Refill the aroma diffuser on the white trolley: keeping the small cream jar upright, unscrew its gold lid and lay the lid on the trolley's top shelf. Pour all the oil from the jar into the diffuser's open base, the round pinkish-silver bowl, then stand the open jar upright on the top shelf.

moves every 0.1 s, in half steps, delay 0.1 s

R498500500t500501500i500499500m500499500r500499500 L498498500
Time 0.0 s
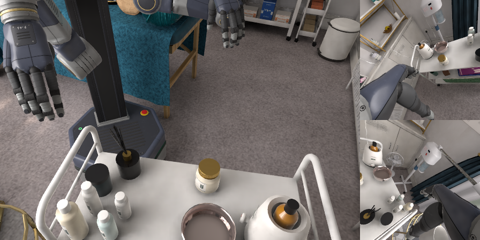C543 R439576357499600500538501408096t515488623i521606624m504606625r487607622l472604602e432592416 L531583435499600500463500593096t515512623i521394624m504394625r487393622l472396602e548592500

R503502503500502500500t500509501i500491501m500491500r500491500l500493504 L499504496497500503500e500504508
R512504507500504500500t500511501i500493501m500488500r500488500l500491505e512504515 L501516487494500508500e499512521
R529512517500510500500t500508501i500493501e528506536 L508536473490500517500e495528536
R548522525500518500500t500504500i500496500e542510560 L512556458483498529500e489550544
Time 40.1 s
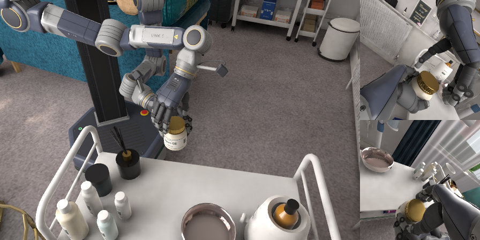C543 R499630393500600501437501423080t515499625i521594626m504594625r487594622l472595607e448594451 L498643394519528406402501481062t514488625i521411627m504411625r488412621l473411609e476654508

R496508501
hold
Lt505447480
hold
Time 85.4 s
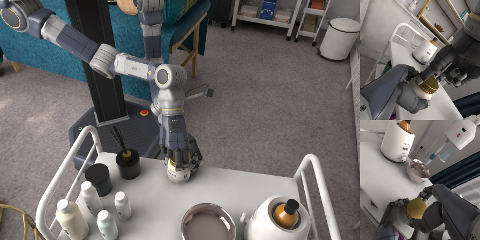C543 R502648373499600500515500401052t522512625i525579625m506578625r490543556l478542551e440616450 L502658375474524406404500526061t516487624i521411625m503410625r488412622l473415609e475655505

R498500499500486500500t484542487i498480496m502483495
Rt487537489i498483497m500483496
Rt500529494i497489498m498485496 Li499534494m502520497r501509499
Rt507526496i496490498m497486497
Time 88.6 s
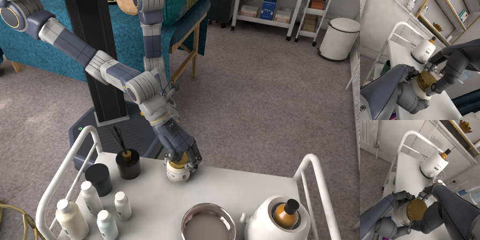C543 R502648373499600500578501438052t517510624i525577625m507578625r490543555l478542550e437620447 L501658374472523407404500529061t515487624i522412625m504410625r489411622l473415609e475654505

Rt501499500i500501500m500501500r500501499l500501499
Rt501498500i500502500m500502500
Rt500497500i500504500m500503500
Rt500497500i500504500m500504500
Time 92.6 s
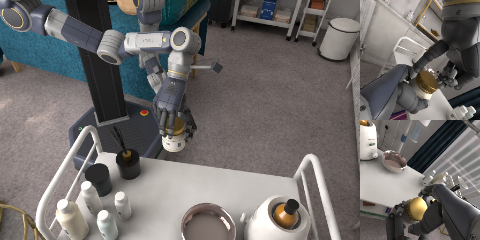C543 R498632392500600500462500408078t515500624i524593626m506594626r490540566l478539560e446606458 L497643392474526407404504528061t516487624i521412625m504410625r488412622l473415609e467653520

L498498500
Lt503446478
Rt500504500i500497500m500496500
Rt500512500i500489500m500488500
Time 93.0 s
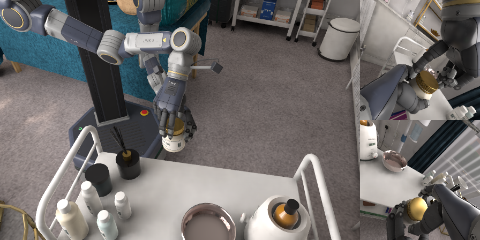C543 R498632392500600500462500408077t515501624i524593626m506593626r490540566l478539560e446606458 L497643392474526407404504528061t515487624i521412625m504410625r488412622l473415609e467653520

Ri500489500
Rt500511500i500489500m500488500
Rt500503500i499500500m500498499
Rt501521497i499491499m500491497r500500498l500500498
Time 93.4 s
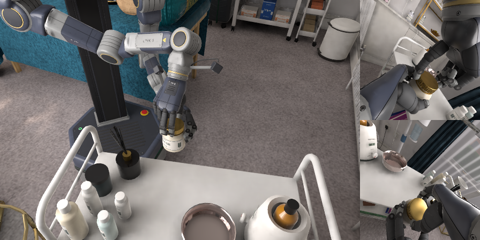C543 R498632392500600500462500408057t515511625i524582626m506583626r490540566l478539560e446606458 L497643392474526407404504528061t514487624i521412625m504410625r488412622l473415609e467653520

Rt503542488i498481497m500481494r500500497l501500497
Rt505554479i498472494m499473491
Rt505551480r500500497l501501497
Rt505554476i497467491m499467489r500500497
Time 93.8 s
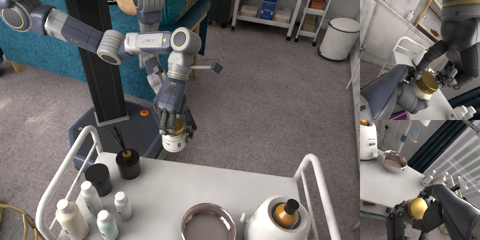C543 R498632392500600500462500408052t516515624i524582625m505583625r490540563l479539557e446606458 L497643392474526407404504528061t514487624i521412625m504410625r488412622l473415609e467653520

Rt504551480i497469493m500469491l500500498
Rt503545484i498474495m501474493r500500497l500500498
Rt502538489i498479497m501478495l500500498
Rt501531493i498483498m501483496r500500497l500501498
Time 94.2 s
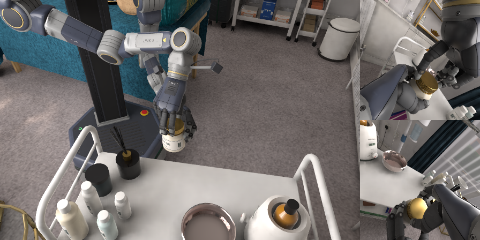C543 R498632392500600500462500408052t516514625i525581625m506582625r491540560l479540554e446606458 L497643392474526407404504528061t514487624i521412625m504410625r488412622l473415609e467653520

R498498500500492500500t500522496i498488499m500487498r500501497l500501498 L498498500502504500500
R498498500500484500500t499513498i499492499m500491498l500501498 L498498500502510500500
R497498503500474500500t498504499i499496499m500495499r499501497l500501498 L498498500500518500500
R499498502500464500500t499507499i499495499m500494499r499501499 L500498500500524500500
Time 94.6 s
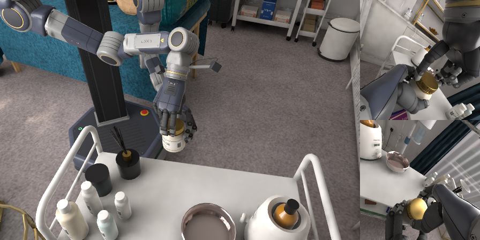C543 R498632392499600501473500404055t516512624i524582625m506582625r490541557l479541551e445610459 L497643392467526409407504535061t514487624i521412625m504410625r488412622l473415609e468653520

R499498502500456500500t500519497i499490499m500489498r499501500l500500501 L502500500500526500500
R499498502500454498500t501536491i499481497m500481495r500501502e486530520 L500500498500526500500
R499498502500454498500t504553480i498471494m500472491 L500498498500528500500
R499496504500446500500t505557476i497469492m500469489r500501500 L502498500500534500500
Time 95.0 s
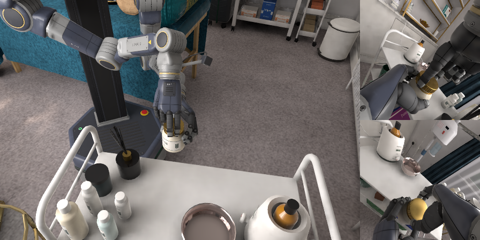C543 R498632392500600500507500400053t515514624i525581625m506581625r490542557l478541552e442616463 L498643392449526418415503553061t514487624i521412625m504410625r488412622l473415609e470653517

R499496502500438500500t505553478i497471493m499470490r500501499l500500499 L501498498500538498500
R499496502500436500500t504546484i497475495m499474492r500501498l500501498 L501498498500540498500
R497496503500434500500t504539489i497480497m499478495r500501498 L500498498500542500500
R496496501500434498500t503531493i497484498m500482496r500501498l500501498 L500498498500540500500
